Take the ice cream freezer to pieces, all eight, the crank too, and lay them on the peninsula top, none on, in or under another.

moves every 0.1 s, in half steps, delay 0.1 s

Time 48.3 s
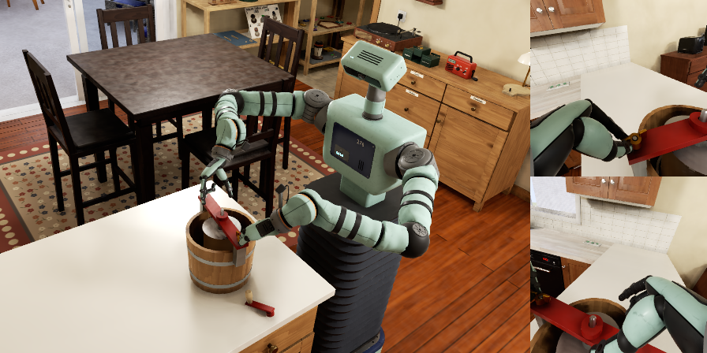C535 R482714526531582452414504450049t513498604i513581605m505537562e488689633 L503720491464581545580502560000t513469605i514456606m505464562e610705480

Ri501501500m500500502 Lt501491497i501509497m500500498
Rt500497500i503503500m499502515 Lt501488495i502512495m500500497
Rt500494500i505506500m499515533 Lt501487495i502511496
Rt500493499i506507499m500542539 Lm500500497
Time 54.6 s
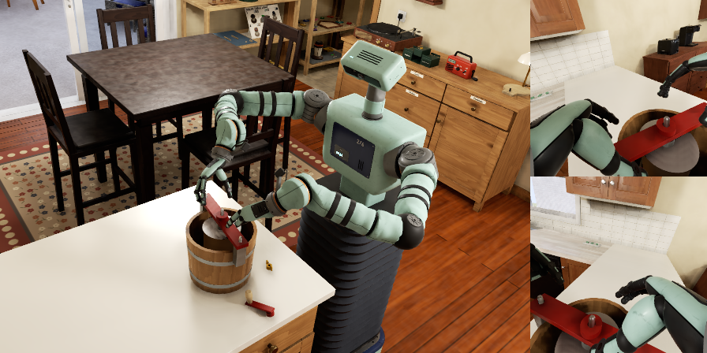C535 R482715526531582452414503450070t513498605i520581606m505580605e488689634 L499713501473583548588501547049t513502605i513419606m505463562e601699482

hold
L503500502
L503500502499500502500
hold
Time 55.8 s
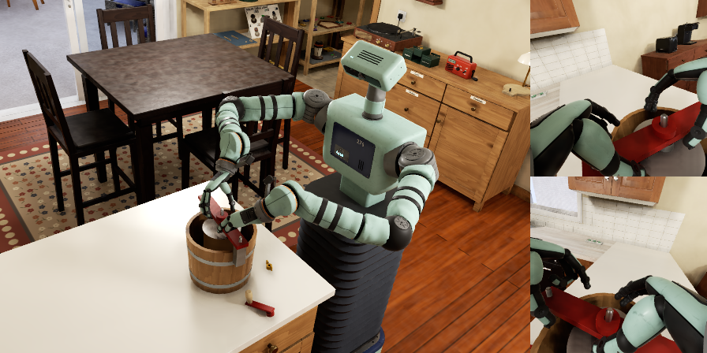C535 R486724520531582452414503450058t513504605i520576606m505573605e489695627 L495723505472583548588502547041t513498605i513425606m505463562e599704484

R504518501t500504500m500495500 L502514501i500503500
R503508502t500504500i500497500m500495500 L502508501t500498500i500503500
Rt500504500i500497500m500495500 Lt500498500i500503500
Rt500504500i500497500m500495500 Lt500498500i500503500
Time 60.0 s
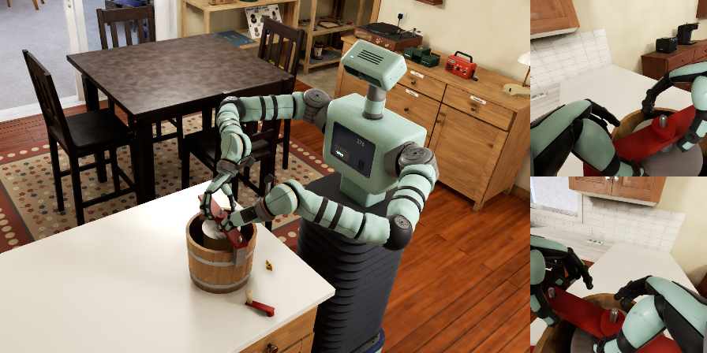C535 R486723519531582452413503450059t513504604i520575605m505575605e489693627 L495721505472583548588502547040t513496605i513425606m505463562e599703484

R502514504 L500518503
R502512504 L502516504
R502510504 L502512504
L502506501
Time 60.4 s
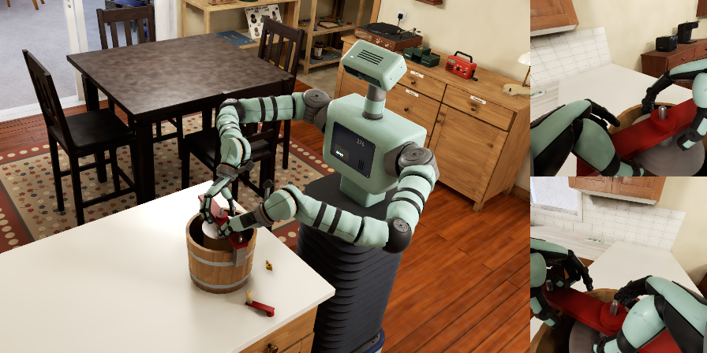C535 R486727520531582452413503450059t513504604i520575605m505575605e489696628 L495726505472583548588502547040t513496605i513425606m505463562e600706484

hold
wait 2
Rt500506500i500496500m500495500 Lt500495500i500503500
hold
Rt500506500i500496500m500495500 Li500503500
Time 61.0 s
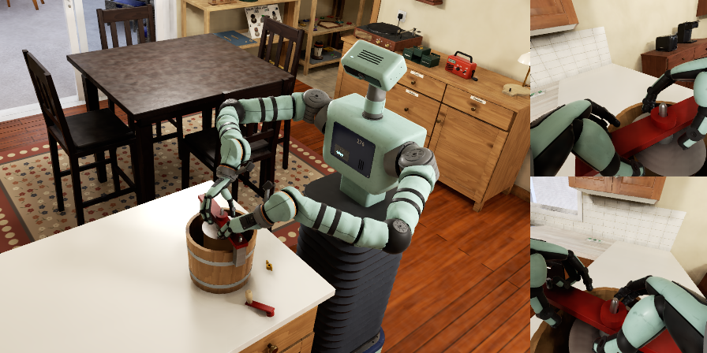C535 R486727520531582452414503450052t513507604i520572605m505572605e489696628 L495727505472583548588502547036t513493605i513427606m505463562e600706484

Rt499505500i500495500m500495500 Lt500497500i500503500
Rt499505500m500495500 Lt500497500i500503500
Ri500495500m500496500 Lt500497500i500504500
Rt500504500i500495500m500495500 Lt500496500i500504500
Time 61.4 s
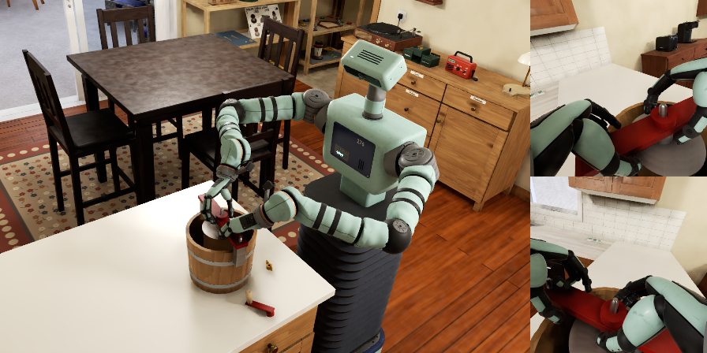C535 R486727520531582452414503450042t512513604i520567605m505566605e489696628 L495726505472583548588502547031t513490605i513430606m505463562e600706484

Rt500504500i500495500m500496500 Lt500496500i500504500
Rt500504500i500494500m500496500 Lt500496500i500505500
Rt500504500i500494500m500496500 Lt500496500i500505500
Rt500499500i500499500m501500500 Lt500496500i500506500
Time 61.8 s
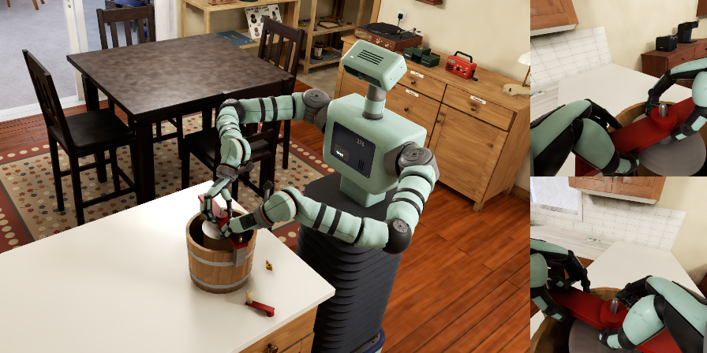C535 R486727520531582452414503450034t513516604i520562606m505562605e489696628 L495726505472583548588502547024t513486605i513436606m505463562e600706484

Rt501512498i499494499m500495499 Lt500496500i500506500
Rt502525493i498488497m500489496 Lt500501500i500506500
Rt504534487i498483495m499484494 Lt500494499i500507498
Rt503532488i498483495 Lt501480495i502520494m500500498
Rt504533487i498481494m499483494 Lt503468489i505530487m500500497
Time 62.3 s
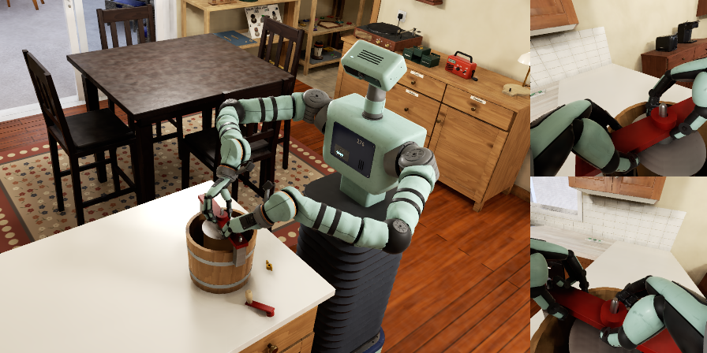C535 R486727520531582452414503450030t513518604i520561605m505561605e489696628 L495726505472583548588502547021t513485605i513440606m505463562e600706484

Lt504465487i506532486
Li506533485m500500497
Lm500500497
hold
Lm500500497
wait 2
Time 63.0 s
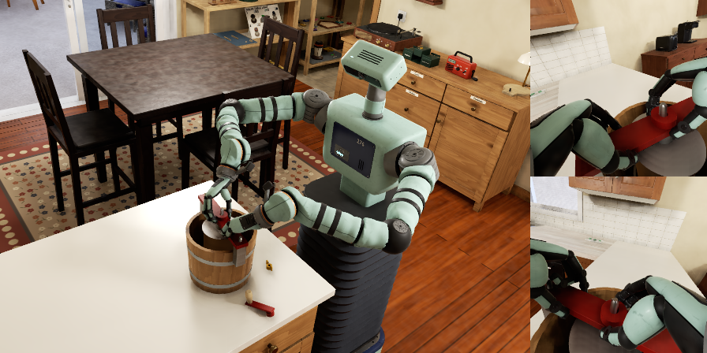C535 R486727520531582452414503450030t513518604i520561605m505561605e489696628 L495727505472583548588502547018t513483604i513441605m506463555e600706484

R502496504 L502494504m500500498
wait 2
R502494504 L502492504m500499498
R502490504 L502486504
R502488504 L502484504
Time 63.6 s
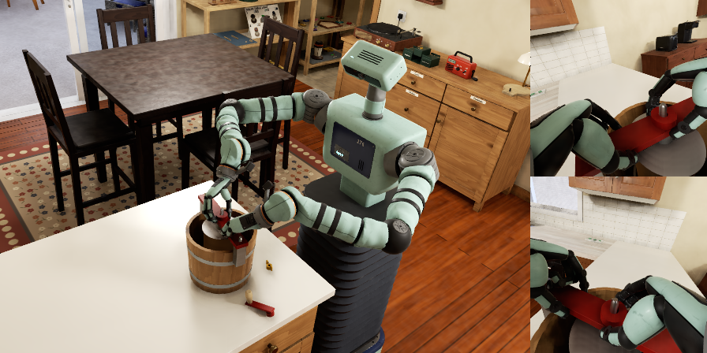C535 R486727520531582452414503450030t513518604i520561605m505561605e489696628 L495726505472583548588502547018t513483604i513441605m506463553e600706484

R502486504 L502484504
R502484504 L502482504
R502484504 L502482504
R502484504 L502484504
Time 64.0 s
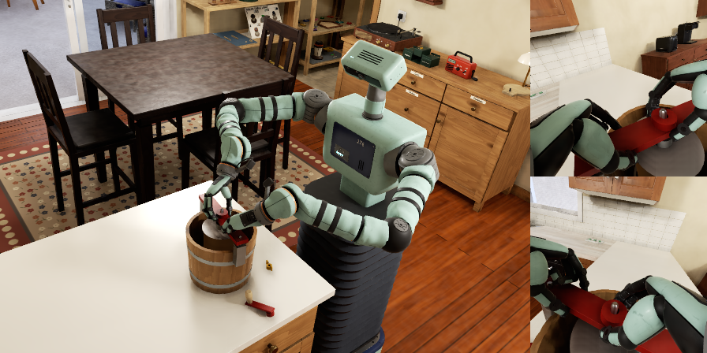C535 R486725520531582452414503450030t513518604i520561605m505561605e489695628 L495724505472583548588502547019t513483604i513441605m506462552e599704484

R500484503 L502486504
R500486503 L503486502
R502484504 L503488502
R502484504 L502486504
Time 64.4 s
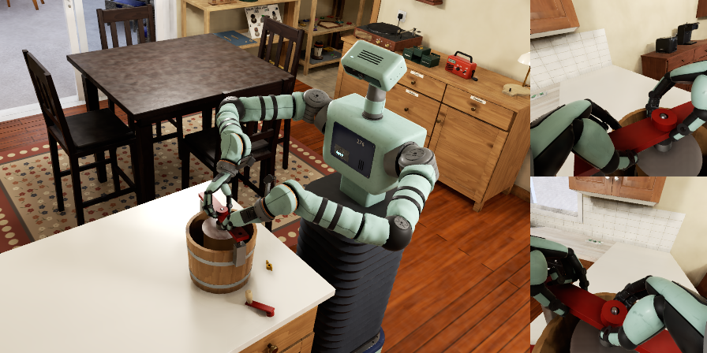C535 R486723520531582452414503450030t512518604i520560605m505561605e489693628 L495721505472583548588502547019t513483604i513441605m506462552e599703484

R502482504 L502486501
R502486504 L502488501
hold
hold
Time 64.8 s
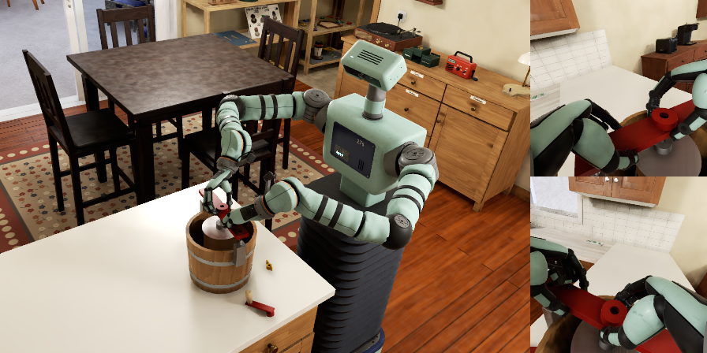C535 R486720520531582451414503450030t512518604i520561605m505561605e489692628 L495719505472583548588502547019t513483604i513441605m506462552e599701484

L503496502
hold
R502488504 L503490502
R500474503 L502476504
R500464503 L502466504
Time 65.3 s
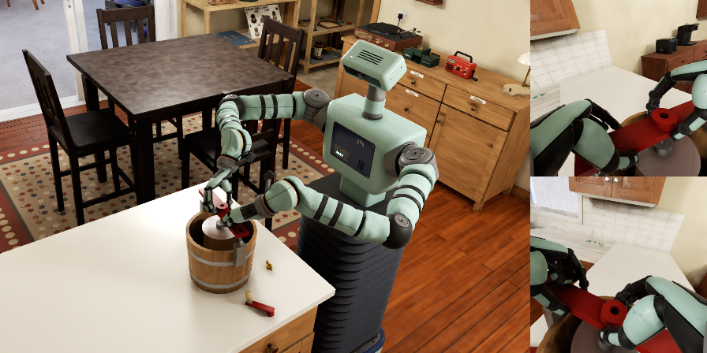C535 R486719520531582452414503450030t512518604i520560605m505561605e489692628 L495718505472583548588502547019t513483604i513441605m506462552e599701484

R500460503 L500462503
R500460503 L500464503
R503466502 L500468503
R503476502 L503478502
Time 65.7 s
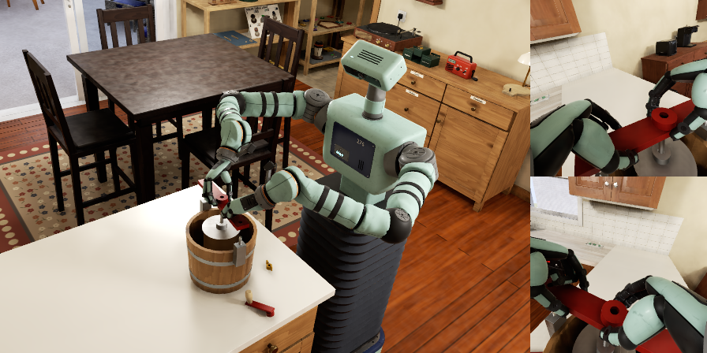C535 R486711520531582452414503450030t512518604i520561605m505561605e489687627 L495710505472583548588502547019t513483604i513441605m506462552e598696484

L503488502
hold
Rt503533487i499482495
hold
R503494502 Lt501482496i502518495
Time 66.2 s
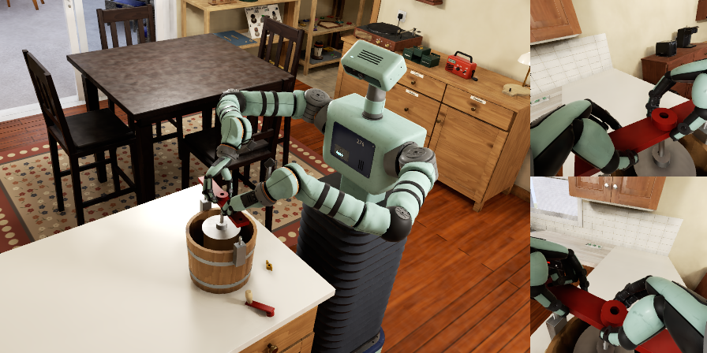C535 R486710520531582452413503450030t512518604i520561605m505561605e489686627 L495709505472583548588502547019t513483604i513441605m506462552e598696484

R503490502 L503492502t500499500i500500501
Lt500501500i500499500
L503494502t500501500i500499500
R502494504 Lt500501499i500499499
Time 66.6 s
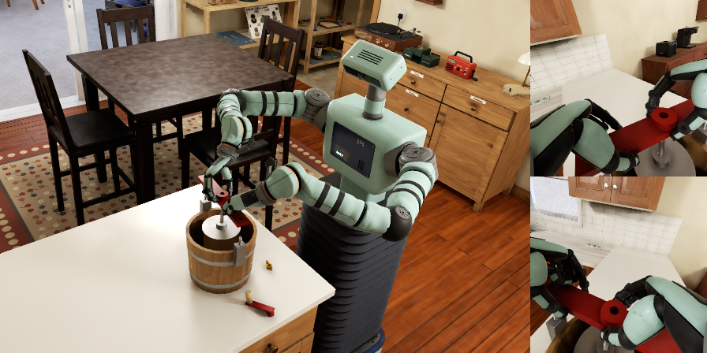C535 R486709520531582452413503450030t512518604i521560605m505561605e489686627 L495708505472583548588502547023t513485605i513439606m506462552e598695484

Lt500502500i500498500
Lt500508500i500491500m500501504
Lt500512500i500489500m500502506
R497496513 L503488502t500508500i500492500m500501507
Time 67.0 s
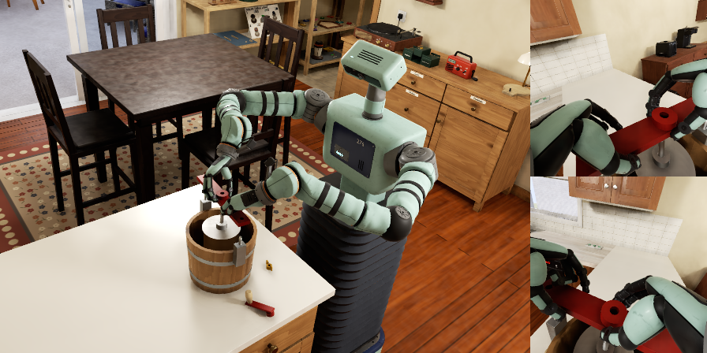C535 R486709520531582452413503450030t511518604i521560605m505561605e489686627 L495708505472583548588502547029t513490605i513433606m506463554e598695484

R487494530 L503476502t500503500m500500505
R472494549 L502468504t500499500m500500504
R458494566501502498500 L501468506
R442494571501504498500 L502476507
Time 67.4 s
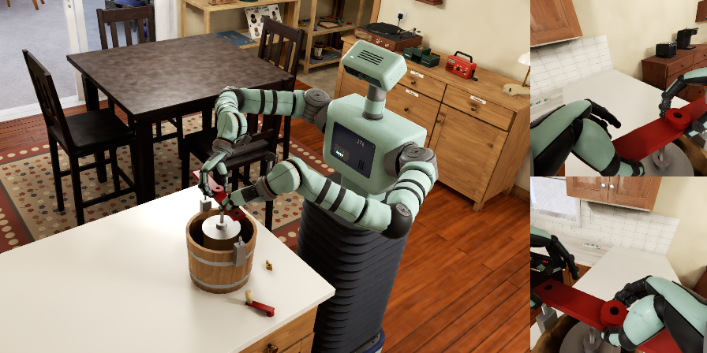C535 R480709530531582451413503451030t511518604i521560605m505561605e488686637 L495703505472583548588502547036t513495605i513428606m506464561e597692484

R424496565500506500500t505533486 Lm500500501
R413496554500510500500 L500500503
R407496544500510500500 L500508503502498501500
R408502543502510501500 L501514506503496502500
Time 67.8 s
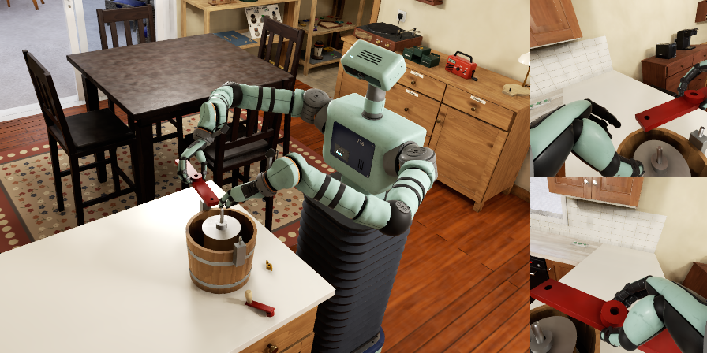C535 R460709542528582450410504456030t511518604i521560605m505561605e487688647 L494702506472583548588502548036t513494605i513428606m506464562e597692484

R412506545502510501500 L500520510503494502500
R416522546500510500500t506533487e500512510 L500524513503492502500
R421540543499510502500 L501528516505490504500
R433558537499510502500 L498534516505488504500
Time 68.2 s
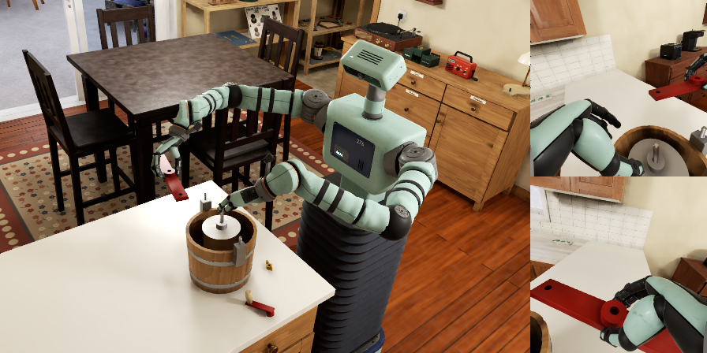C535 R443713550525582448408504462030t512518604i521560605m505561605e487690649 L494707508468581548585503552036t513494605i513428606m506464562e597695484

R448576528 L498536516505488504500
R461588521502506501500 L499534514505490504500
R473592515 L499530512505490504500
R483596512 L501526511505490504500
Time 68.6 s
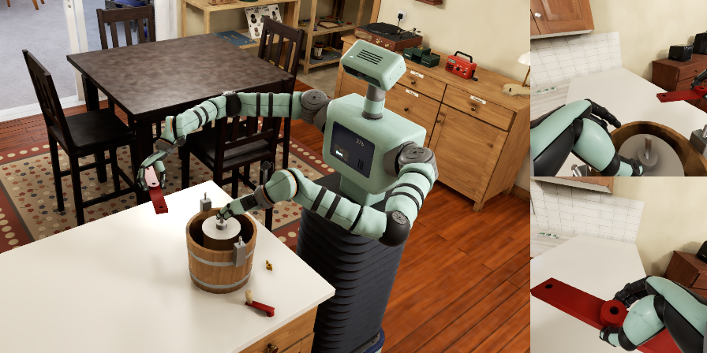C535 R430735557522582448406504466030t512518604i521560605m505561605e487701649 L492717511461578548580503560036t513494605i513428606m506464562e598701484

R490598510499502502500 L503520510503492502500
R497598508 L504516508503496502500
R502598504 L502512507503496502500
R506588499 L502506504
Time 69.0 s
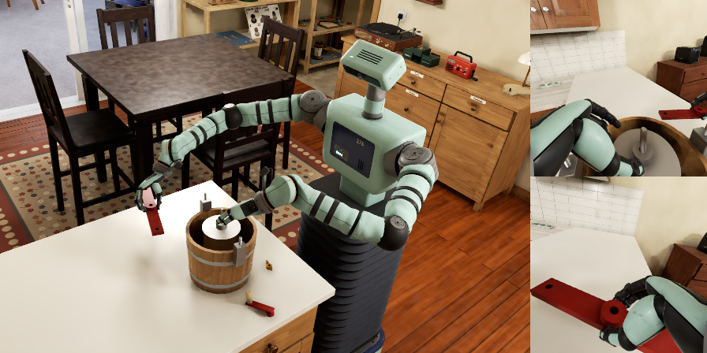C535 R427758559522582447406504467030t512518604i521560605m505561605e489713647 L492721513457576548577503564036t513494605i513428606m506464562e598705485

R507572498
R506554499
R506536499
R506524499
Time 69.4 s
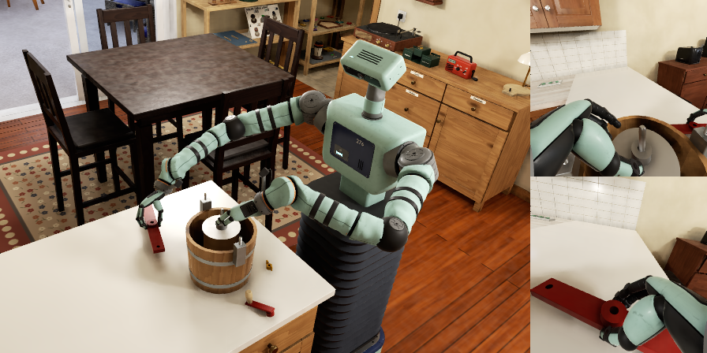C535 R428772558522582447406503467030t512518604i521560605m505561605e491720643 L491722513457576548576502564036t513494605i513428606m506464562e598705485

R504520498
R503514500
hold
R504494501500502500500
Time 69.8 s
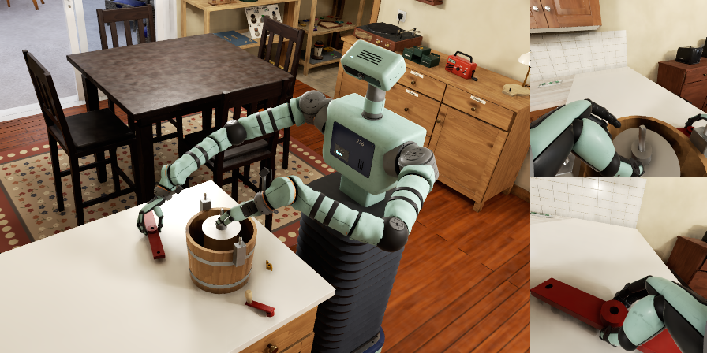C535 R428776558522582447406503467030t512518604i521560605m505561605e492723641 L492722513457576548576503564036t513494605i513428606m506464562e598705485

Rt506534487i497482495
hold
hold
hold
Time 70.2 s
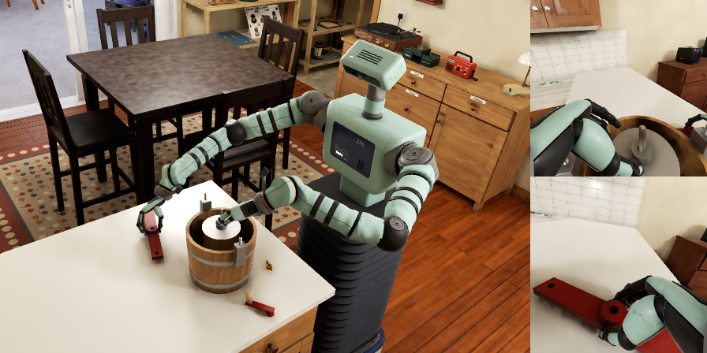C535 R428775558521582447405503468030t514518604i520561605m505560605e492723642 L492722513457576548576503564036t513494605i513428606m506464562e598705485

hold
R506492499e498494493 L504498498
Re498494493
hold
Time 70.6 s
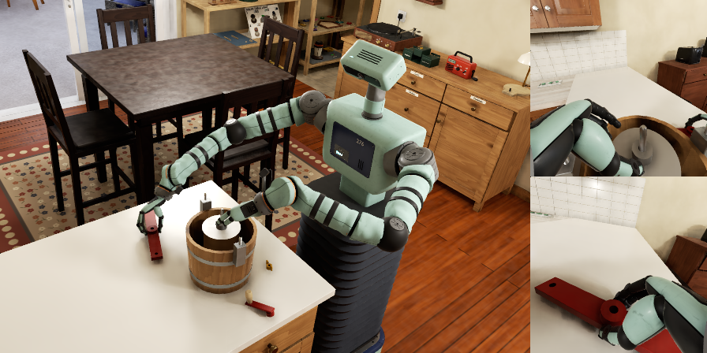C535 R428775558521582447405504468030t514518604i520561605m504560605e492722641 L492722513457576548576502564036t513494605i513428606m506464562e598705485

hold
R506500499t501518495i499490498m500491497 L498504509t500495500i500504500
R506502499t501500500i500499500m500499500 L492512517
R504500501t500499500i500501500m500501500 L490518520i500504500
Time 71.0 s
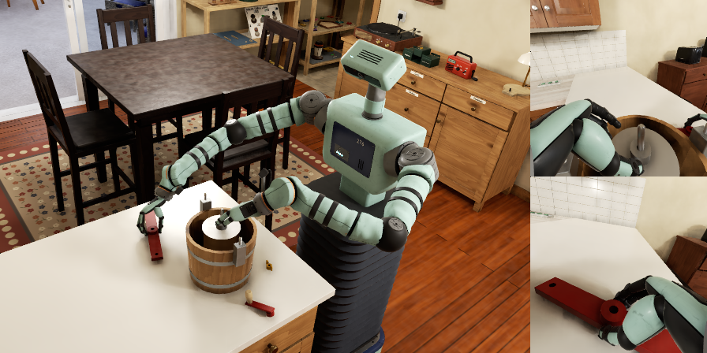C535 R428776557521582447405503468031t514517604i520561606m505560605e492722641 L491723515457576548577503564032t513491605i513431606m506464562e597706486

Rt500499500i500502500m500502500 L488522521t500496500i500504500
Rt500500499i500503500m500503501 L489522517t500496500i500505500
Rt500499500i500504500m500504501 L493518512t500496500i500505500
R503498500t500492500i500508500m500511501 L498516506t500496500i500505500
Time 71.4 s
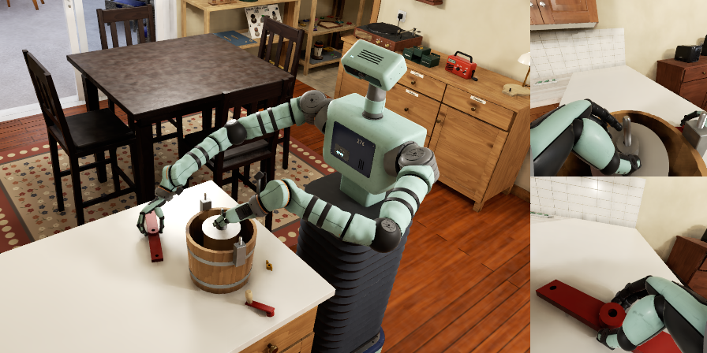C535 R428776557521582447405503468035t514515604i520563606m505561605e492722641 L488728518457576548577502564026t513488605i513435606m506464562e594709487

R503494500t499489500i500508500m500516500 L499514502t500496500i500505500
R503474500t499493500i500505500m500517500 Lt500496500i500506500
R506450499t499498500m500510500 L502500501t500496500i500506500
R509434502m500499500 Lt500496500i500506500
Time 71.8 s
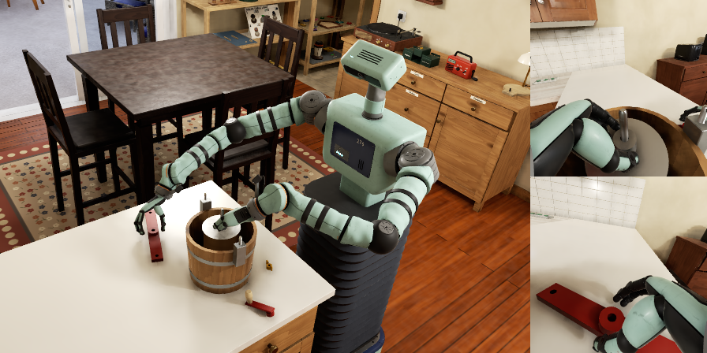C535 R428771557521582447405503468056t513506604i520571606m505578605e491719643 L487731518457576548577502564018t513483605i513442606m506464562e594711488

R511424509m500493500 Lt500498500i500500499
R515414509 Lt500495499i501506498
R520410510t500501500 Lt500490498i501511497m500500498
R517426511500498500500e493458525 Lt501487497i502515496m500500497
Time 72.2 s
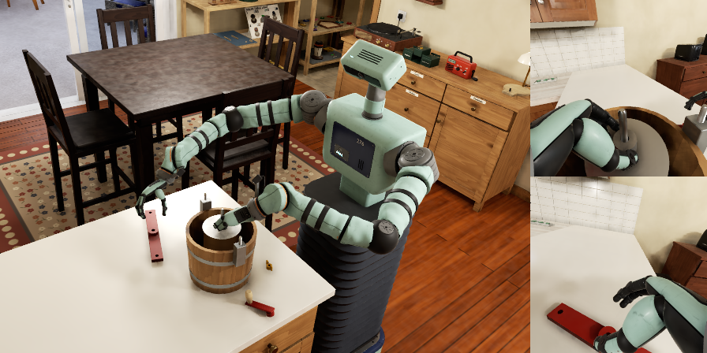C535 R430756559521582447405503468052t513507604i520571606m505572605e489713648 L487731519457576548577503564016t513482605i513442605m506464562e594711488

R514446508
R509470505 Lt501486497i502514496m500500497
R506488502 Lm500500497
hold
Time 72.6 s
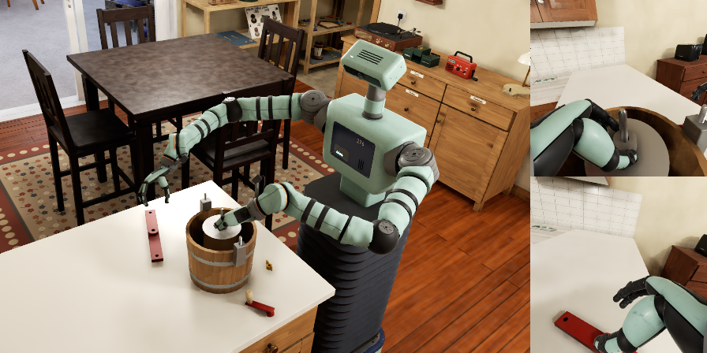C535 R432747560521582447405503467051t513507604i520571606m505571605e488706653 L487731519457576548576503564015t513481604i513444605m506464558e594711488

Lm500500497
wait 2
Lm500500498
R503498500
hold
Lm500499499
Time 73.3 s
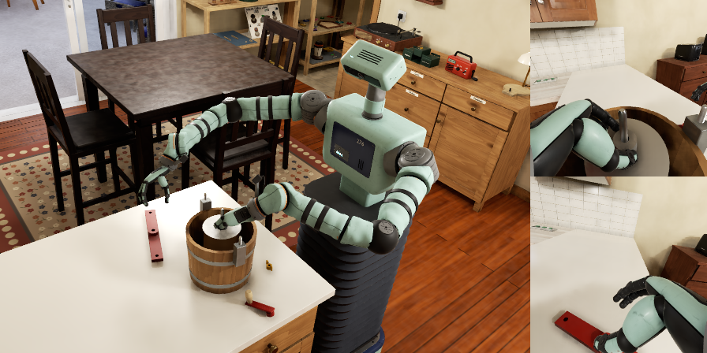C535 R432747560521582447406503467051t513507604i520571606m505571605e488706653 L487731519457576548576503564015t513481605i513444605m506464554e594711488

hold
hold
R511486499503502500500t500505500i500496500m501495500 L503478500
R518476496504504501500 L503458500
R524466496506504502500t500505500i500496500m500495500 L503448500
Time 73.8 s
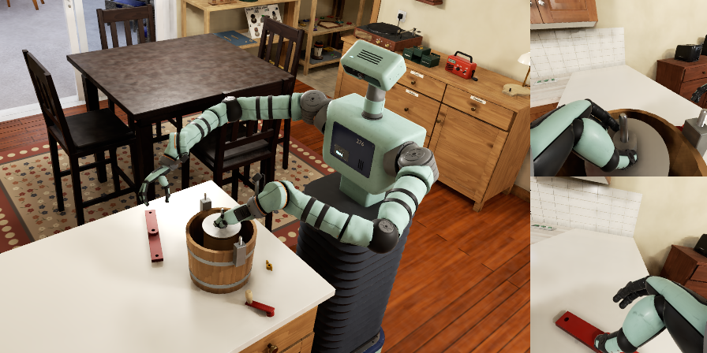C535 R433745560521583448405504468047t513509604i520569606m505569605e488705653 L487728518457576548576502564016t513481605i513444605m506463553e594710488

R529456495509504502500t500504500i500495500m500495500 L503442500
R532450495512506501500t500504500i500495500m500496500 L503434500
R536446493512506501500t499500500i500499500m500499500 L504428498
R536444493512506501500t500505499i500497499m500498499 L504422485500498500500
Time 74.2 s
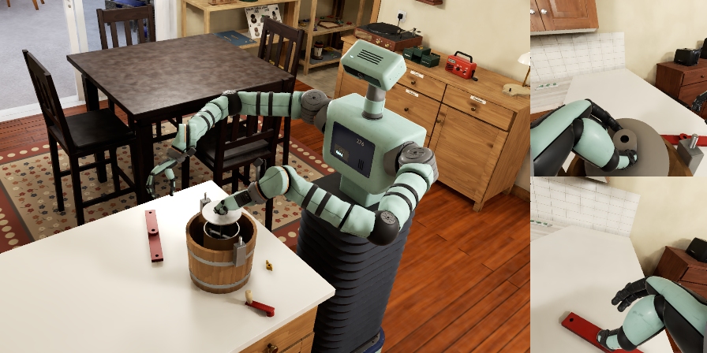C535 R438736559517586453404504473037t513514605i520564606m506564605e487699654 L487715518457576548576503564016t513481605i513444605m506463553e592703488

R536442493513506503500t500501500i500499500m500499500 L503420470500496500500
R536442493513506503500t500503500i500497500m500498500 L503444441500492500500
R537444491513508500500t500507499i499495499m500496499 L504474414500488500500
R539446489514508501500t499500500i499500500m500500501 L505492400500486500500
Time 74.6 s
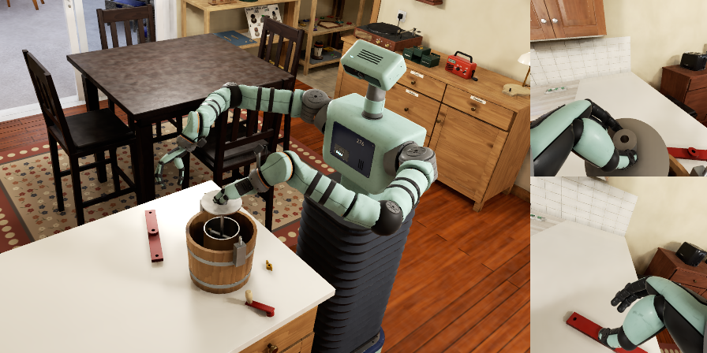C535 R447723558513591461402506480031t513518604i520561605m506561605e487689651 L487702506454576546573502569016t513481605i513444605m506463553e593694486

R541448489513506503500t500499500i500502500 L506500398500486500500
R544452486513506503500m500502501 L506514404499488502500
R545454482514508501500 L506532411499488502500
R546458477513508500500 L507550422499488502500
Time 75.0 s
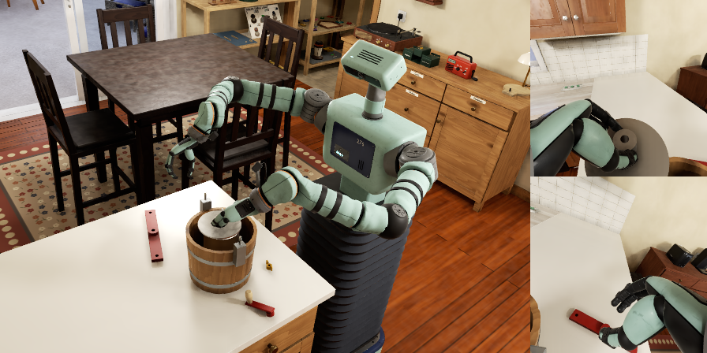C535 R455714555510594469401505485033t513517604i520562605m506562606e487683647 L487705486451576542567502574015t513481605i513444605m506463553e595695485

R546464473513508503500 L506568434499490502500
R547470466513506503500 L504580450500492500500
R546478460512506501500 L504586462500494500500
R544488456512506501500 L501592473e499540507
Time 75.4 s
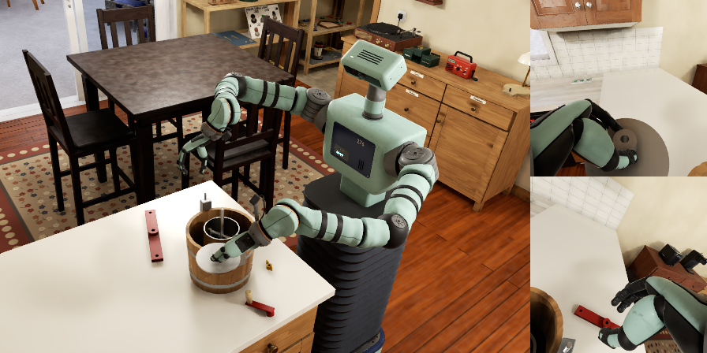C535 R464707548507597478401505491033t513517604i520562605m506562605e489675637 L488721472448576539562502579015t513481605i513444605m506463553e597702485

R543492455512506501500 L500596480497496500500
R541498454509506502500 L500598487
R540502452509506502500 L502598494500498500500
R538502454509506502500 L500598500
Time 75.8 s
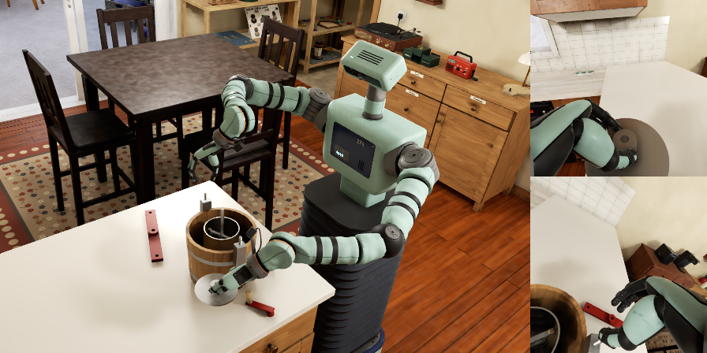C535 R473707537505599485400505496033t513517604i520562605m506562605e494671622 L487744467447576537560502580015t513481605i513444605m506463553e597712487

R538500454509506502500 L499594504
R538500454509504502500 L502580504
R537500455506504502500 L503560502t503486497i501513497
R534500463506504502500 L502542504
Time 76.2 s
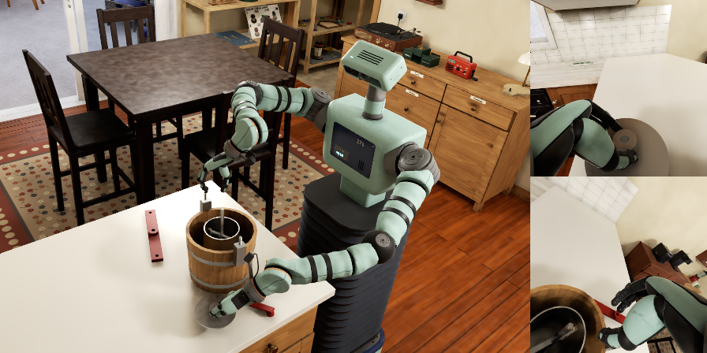C535 R482708525504600493400504501033t513517604i520562605m506562605e504669603 L487765467447576538560502580015t513481605i513444605m506463553e594723493

R528500471506504502500 L502528507
R519498479 L504520505
R513498487502500501500 L505516504
R506498495 L504508505
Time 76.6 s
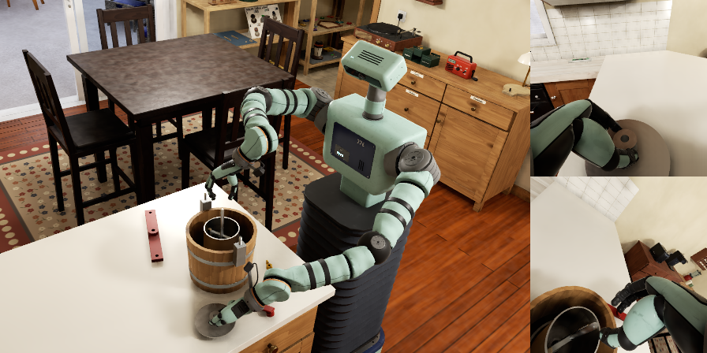C535 R487708520503600497400503503033t513517604i520562605m506562605e510669597 L487771467447576538560502580015t514481605i512444606m506463553e593725494

hold
hold
R501498506 L502494504t500486496
R502500504 Lt500490497i502510497
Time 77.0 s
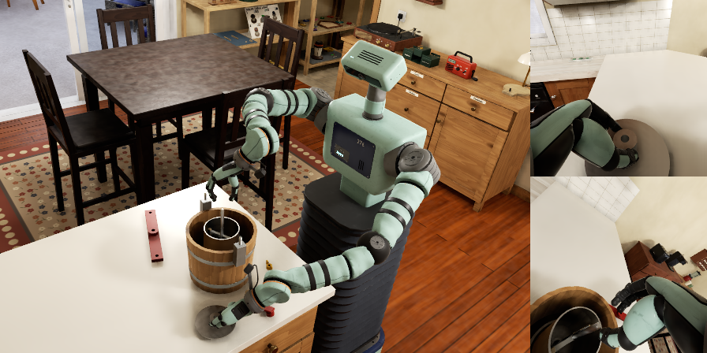C535 R487708519503600497400503503033t513517604i520562605m506562605e511670595 L487772467447576537560502580015t514481605i512444606m506463553e593726495

R505516504 L502498504t500497499i500504499
R506532505 L501500506t501501500i500499500
R504532505 Lt501501500i500498500
R504528505 Lt501501500i500498500
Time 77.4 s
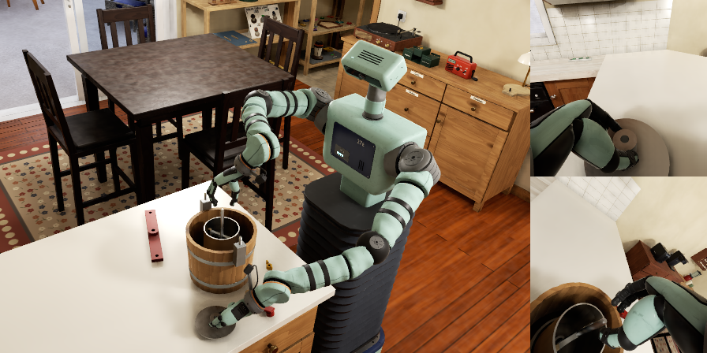C535 R488713519502600497400503503033t513517604i520562605m506562605e510672595 L487773467447576537560502580018t514483604i512443606m506463553e592726495

R502526504 Lt500502500i500498500
R500522503 Lt500505500i500493500m500500501
R500518503 Lt499510500i500486499m500501505
R501516506 Lt499507500i500485499m500500505
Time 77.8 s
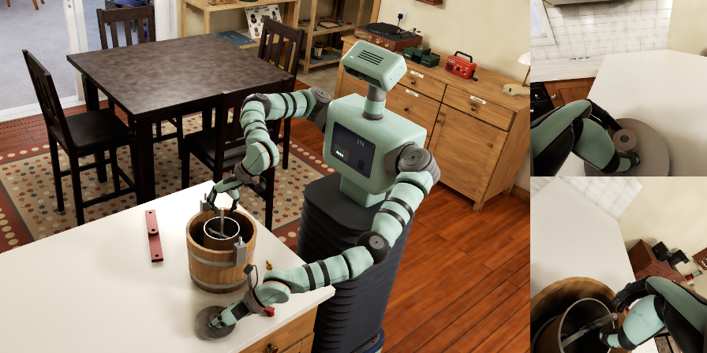C535 R488720519503600497400503503033t513517604i520562605m506562605e509675595 L487773467447576537560502580026t514488604i512435605m506463554e592726495

R501510506 Li500492500m500500505
Li501500500m500500505
hold
Li500503500
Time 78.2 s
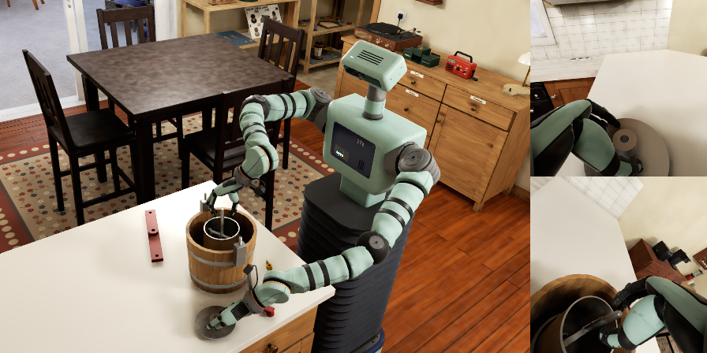C535 R488722519503600497400503503033t513517604i520562605m506562605e508676595 L487773467447576537560502580033t513492604i513428605m506463560e592726495

hold
Lt500499500
R501496506 L502494507m500500501
R499496507
L502494507
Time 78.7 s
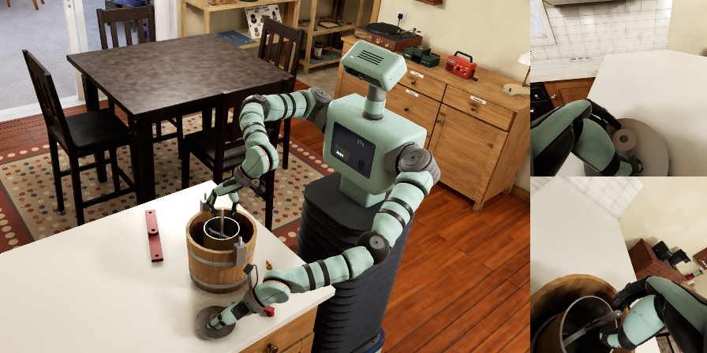C535 R487721520503600497400503503033t513517604i520562605m506562605e508676596 L487772467447576537560502580032t513491604i512430605m506464562e592726495

hold
hold
R502502501t500503500i500497500m500497500 L502474504
R502506501t500505500i500495500m500494500 L502450504
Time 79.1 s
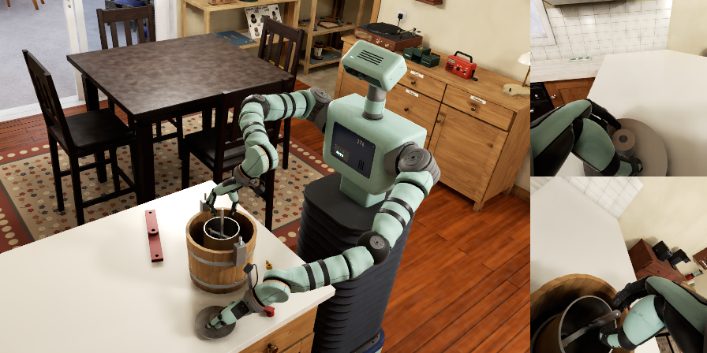C535 R487722519503600497400503503032t513517604i520562605m506562605e508676596 L487770468447576537560502580032t513491604i512430605m506464562e593726494

R500504503498502499500 L503436502
Rt500504500i500495500m500494500 L508428503e512468479
R502496504500500500500t500503500i500495500m500494500 L513420500e518462474
Rt500503500i500495500m500494500 L517414498
